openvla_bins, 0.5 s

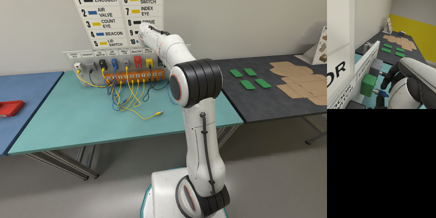R 60 -287 805, 1 34 94, 99 -11 3, 6, tips 25 46 154, 25 87 157, 10 61 99, -14 57 86, -31 57 78. Base. Head -8 49. Camera 1407, 0 -66 -75

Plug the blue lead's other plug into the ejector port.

128 132 128 130 127 127 12 128 128 128 128 128 128 128 128 131 128 128 132 128 128 129 128 128 128 128 128
